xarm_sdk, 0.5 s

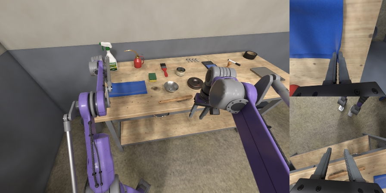R 420 21 1082, 0 0 -100, -39 92 0, 37. L 429 709 934, 18 11 -98, -73 68 -6, 4. Camera 23 46 1558, 55 40 -74, 59 -81 0
right.set_servo_cartesian([419.5, 20.5, 1081.5, -180.0, -0.1, -157.1])
right.set_gripper_position(390)
left.set_servo_cartesian([429.2, 708.8, 934.1, -176.5, 11.5, -132.2])
left.set_gripper_position(39)

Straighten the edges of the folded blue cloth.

right.set_servo_cartesian([419.7, 20.7, 1081.1, -180.0, -0.1, -157.1])
left.set_servo_cartesian([434.2, 713.4, 926.8, -176.5, 11.5, -132.3])
left.set_gripper_position(4)
